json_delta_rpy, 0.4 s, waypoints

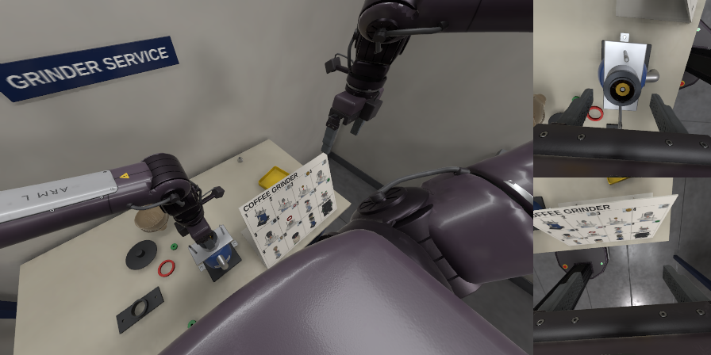R 283 -427 464, 0 0 -100, 0 -100 0, 110. L 401 -30 216, 0 0 -100, -100 0 0, 78. Base. Camera 115 -50 752, 50 -39 -77, -62 -79 0

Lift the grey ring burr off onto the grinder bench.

{"right": {"position": {"x": 0.2, "y": 0.0, "z": -0.1}}, "left": {"position": {"x": -0.5, "y": -1.5, "z": -28.6}}, "base": {"forward": 0.0, "left": -0.1, "turn_left": 0.0}}
